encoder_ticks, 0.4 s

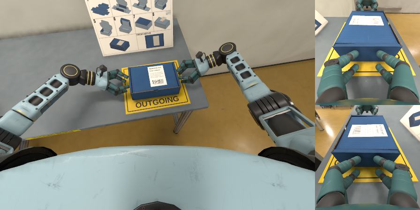R joints 40 25 -35 52 100 -87 -8, 518 -117 872, -15 85 -50, 98 17 0, 26, tips 18 -22 130, 19 21 129, -19 26 131, -19 -26 131. L joints 19 51 -37 89 114 -57 6, 468 158 872, 14 -85 -50, -99 -17 0, 38, tips 19 27 131, 19 -27 131, -19 -28 131, -19 28 131. Torso joints 742. Base. Head 0 66. Camera 114 0 1418, 40 0 -91, 0 -100 0
2506,2328,1651,2645,3184,1064,1958,26,18,-22,130,19,21,129,-19,26,131,-19,-26,131,2264,2624,1623,3061,3344,1401,2119,38,19,27,131,19,-27,131,-19,-28,131,-19,28,131,742,0,0,2048,2048,2798

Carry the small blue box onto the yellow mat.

2510,2313,1645,2620,3176,1071,1943,38,19,-27,131,19,27,131,-19,26,131,-19,-26,131,2266,2609,1614,3049,3333,1410,2120,37,20,27,132,19,-27,132,-19,-28,131,-19,28,131,741,0,0,2048,2048,2798
